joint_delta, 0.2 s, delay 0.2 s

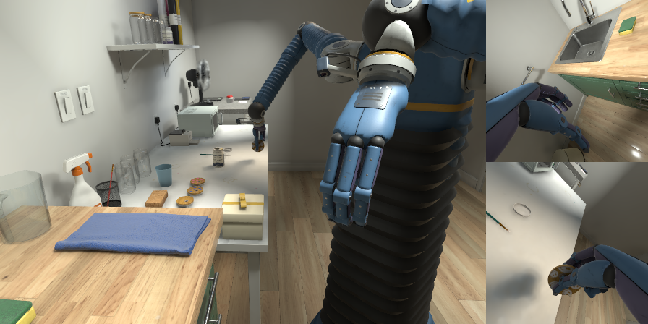R joints 67 133 -119 129 -128 73 -26, -34 -753 78, 5 4 -100, -82 -57 -7, 14, tips 15 29 145, 24 58 142, 6 59 141, -9 35 58. L joints 98 50 -90 116 65 -88 82, 679 199 393, -7 -2 -100, -96 -26 7, 70, tips 15 1 143, 23 -84 142, 6 -84 142, -11 -85 138. Torso joints 442. Camera 1016 381 585, -60 -72 -36, -76 65 -3

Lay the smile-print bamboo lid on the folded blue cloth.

R489495542500509506455486t501516499i498491497m500492497r500499500 L499500500500499501500501t500500500i500500500m500499500r500500500 T501
